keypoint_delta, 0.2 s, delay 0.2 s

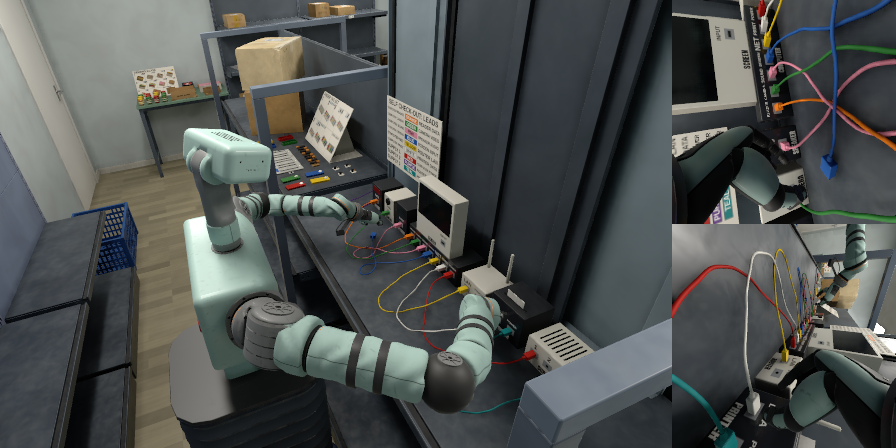R 340 800 790, 66 71 27, -38 0 92, 15, tips 12 19 105, 13 58 105, 5 36 62. L 81 812 1277, 12 71 70, -99 0 17, 21, tips 13 -16 104, 13 -62 105, 6 -37 62. Base. Camera 882, -4 53 85, 100 7 0

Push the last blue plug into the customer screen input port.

R493493501498501500502501493t500501500i500500500m500500500 L500500500505500500496501502t500500500m500500500 B500500500
